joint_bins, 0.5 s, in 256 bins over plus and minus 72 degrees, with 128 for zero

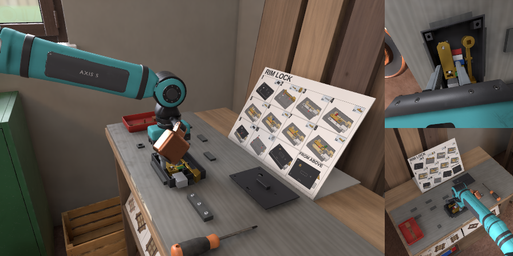R joints 3 4 104 0 71 84, 687 -38 52, 1 0 -100, 100 4 1, 33. Camera 464 -708 478, 37 84 -41, 92 -40 0

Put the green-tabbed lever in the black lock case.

128 128 127 128 129 128 76
